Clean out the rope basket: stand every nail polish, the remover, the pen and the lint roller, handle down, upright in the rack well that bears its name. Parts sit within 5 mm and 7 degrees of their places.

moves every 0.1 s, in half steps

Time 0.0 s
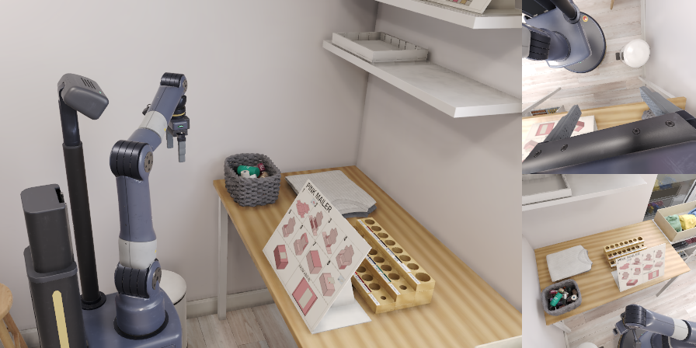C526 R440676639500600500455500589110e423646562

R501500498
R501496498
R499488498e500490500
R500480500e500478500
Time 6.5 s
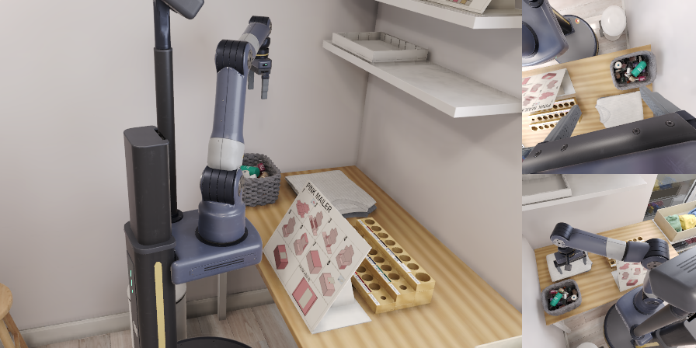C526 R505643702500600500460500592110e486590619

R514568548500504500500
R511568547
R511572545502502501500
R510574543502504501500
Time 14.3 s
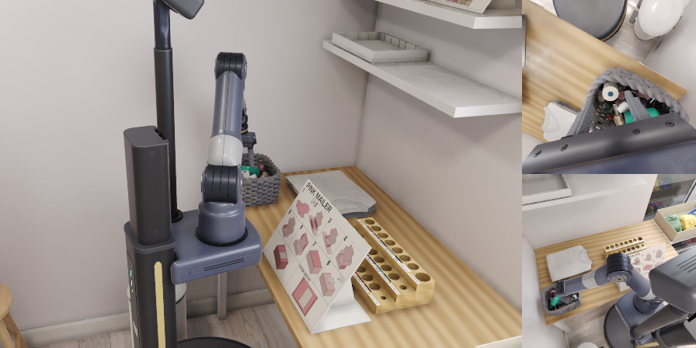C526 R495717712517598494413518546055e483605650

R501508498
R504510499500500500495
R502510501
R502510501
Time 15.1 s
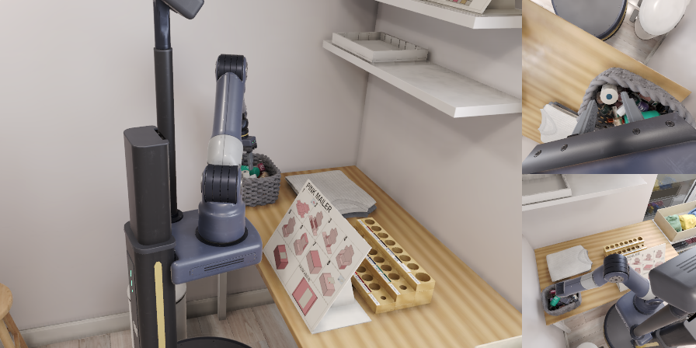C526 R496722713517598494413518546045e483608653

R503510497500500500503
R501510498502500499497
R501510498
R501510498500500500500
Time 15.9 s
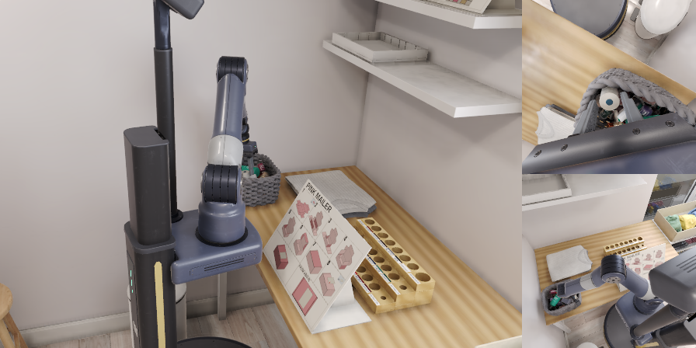C526 R497727712517598494413518546043e484610655

R501510498
R501510498
R501506498
R501504498
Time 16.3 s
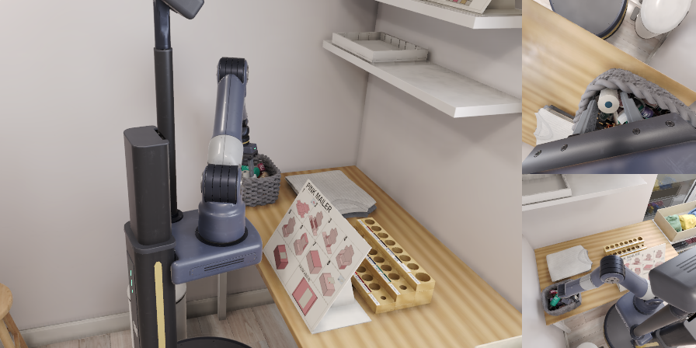C526 R497729713517598494413518546043e484611656

hold
hold
hold
R501498498500500500495
hold
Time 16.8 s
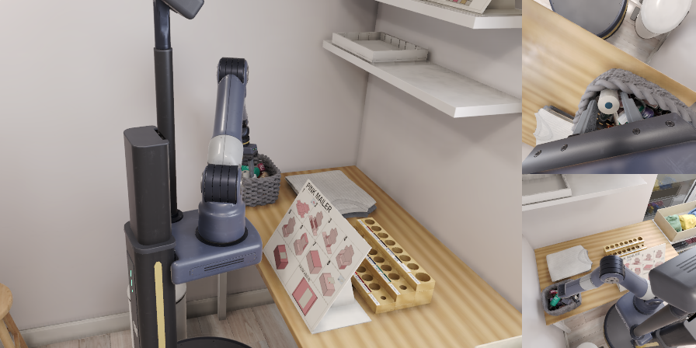C526 R497729712517598494413518546040e484611656

R500498500500500500495
hold
R499500498500500500495
hold
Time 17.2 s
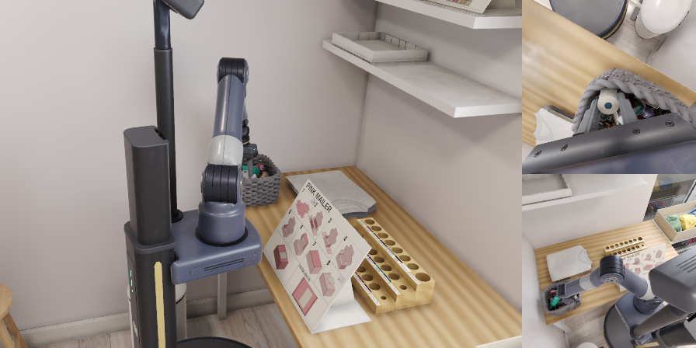C526 R497729713517598494413518546033e484611657

hold
R501500498500500500495
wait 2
R499496498
R499492498
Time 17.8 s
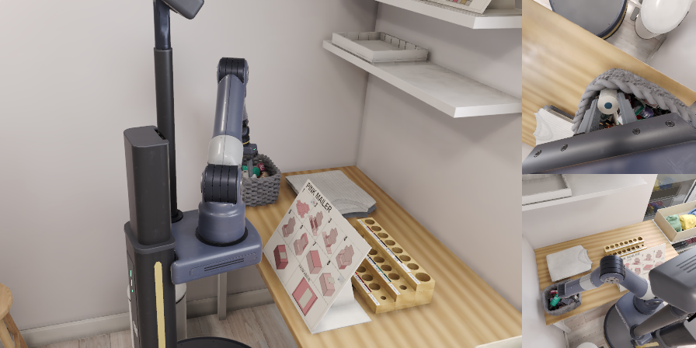C526 R497729713517598494413518546033e484611656

R498486501
R498480501
R497476503
R497470503
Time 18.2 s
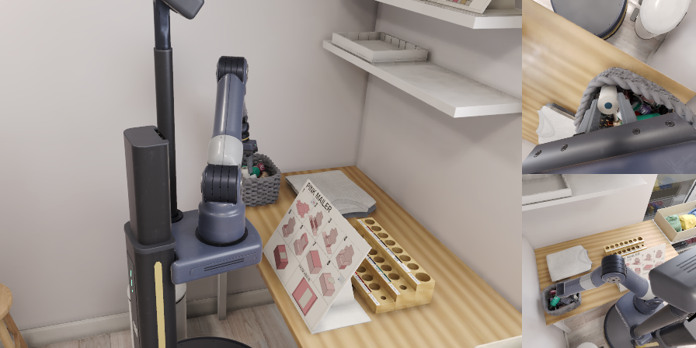C526 R497724713517598494413518546033e484609655

R497464505
R495460504
R493456504
R493450504
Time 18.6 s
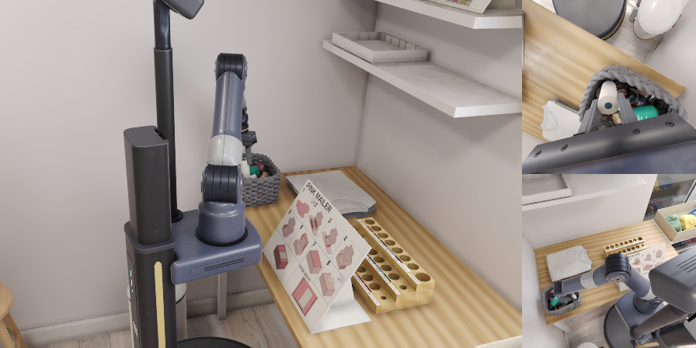C526 R496717714517598494413518546033e483606651

R493446504
R493442504
R493444504
R495446505
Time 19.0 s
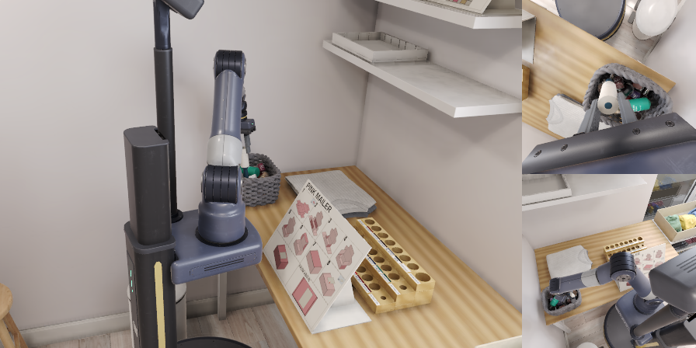C526 R494703716517598494413518546033e482603647

R499450504500502500500
R507454502502506499500
R520462498502512501500
R532468497501516502500
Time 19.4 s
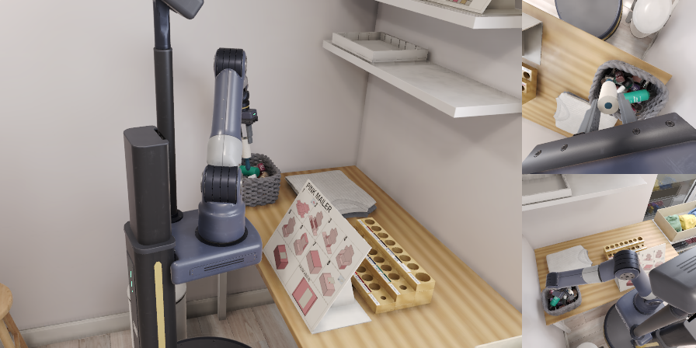C526 R497694717516599494416517551033e483601643

R544478494502522501500
R556488490502526501500
R565494486503530503500
R570496484505532503500
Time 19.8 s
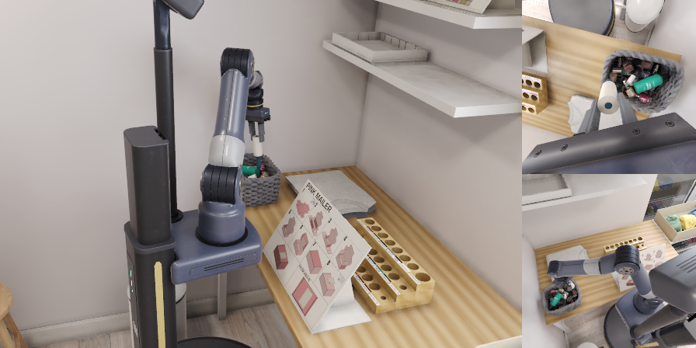C526 R509692715512599493428514568033e488600642

R572496482504532501500
R571496478504534501500
R570498476503534503500
R569498472503532503500
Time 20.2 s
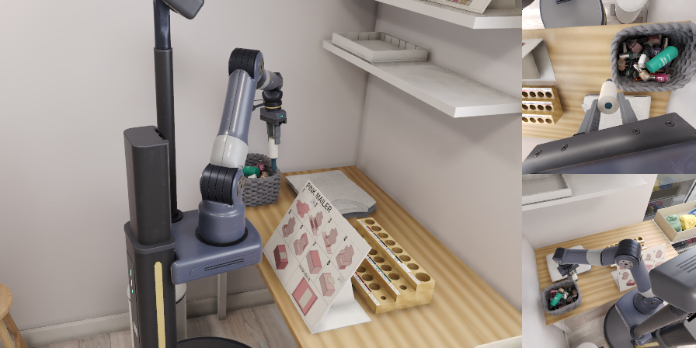C526 R525691710508599493447510584033e495600640

R568498470504532501500
R568498468504534501500
R565496467504534501500
R565496467502532501500
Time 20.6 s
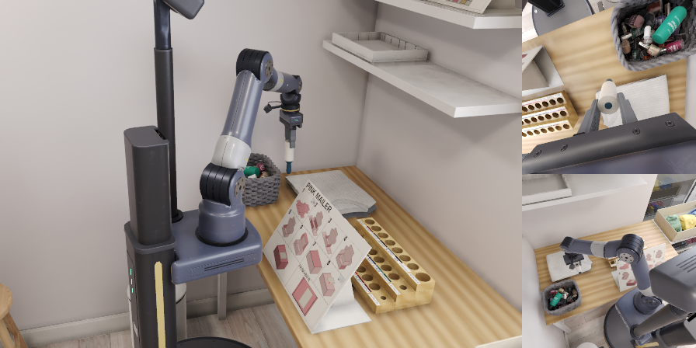C526 R540691704506600494470507595033e501599637

R564496463502532501500
R561496460504534501500
R560496456504534501500
R558496456502532501500
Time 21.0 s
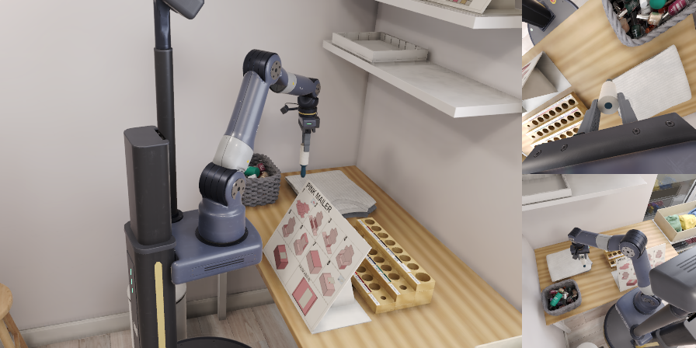C526 R552691696503600496492505600033e507599633

R558496454502532501500
R557496453504532501500
R556498449504534501500
R556500447502534501500
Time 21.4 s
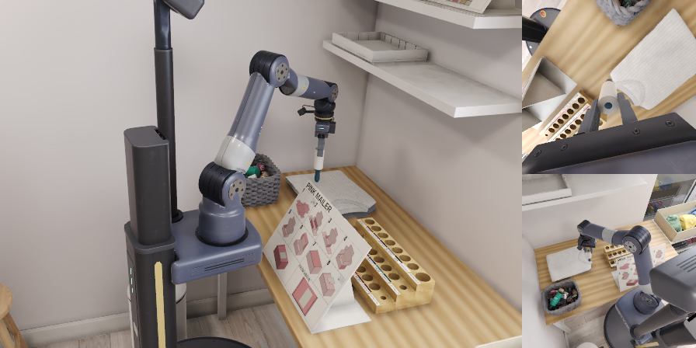C526 R566691685501600498521502598033e512599629

R555500445502532499500
R554502443502532499500
R553504439502532499500
R552506435502532499500
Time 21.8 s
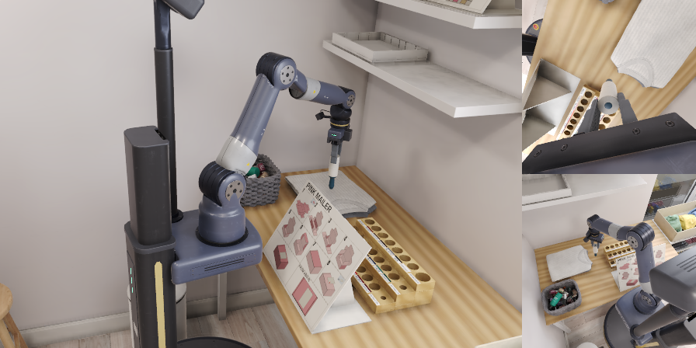C526 R577691674500600499541500591033e517599624

R549506432500532500500
R549508430500532500500
R546508427500532500500
R543508423500532500500
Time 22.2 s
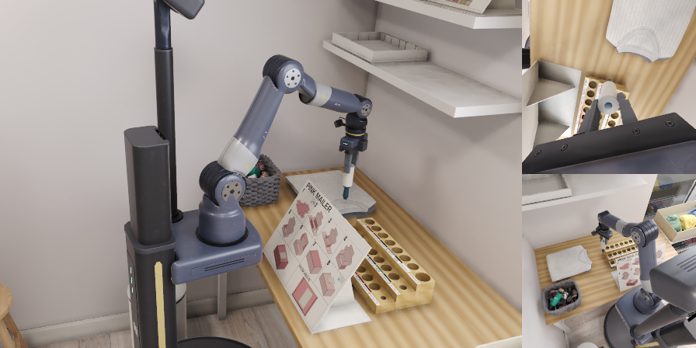C526 R589694657500600500565500576033e522600619

R541510424500532500500
R540512422499532498500
R537512419499532498500
R532512416500532500500
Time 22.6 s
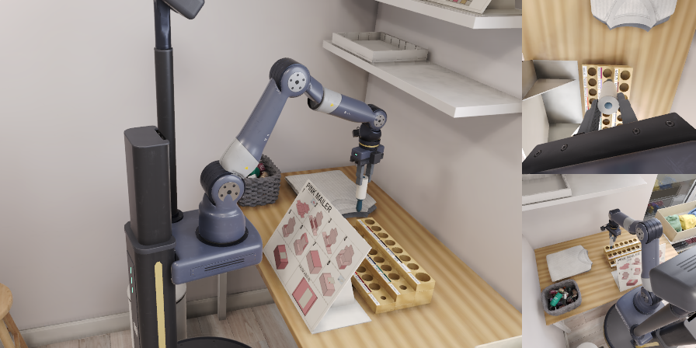C526 R598696639500600500581500558033e526600612

R528512415500532500500
R524510416500532500500
R520510424500528500500
R514510434498524499500
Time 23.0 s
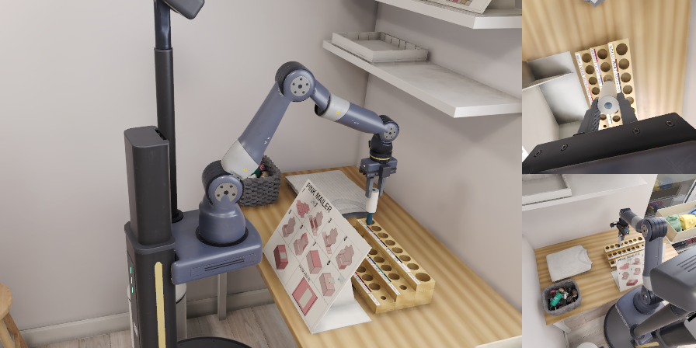C526 R603699622500600501592500538033e530601606

R507506452498516499500
R504502472500510500500
R502500487
hold
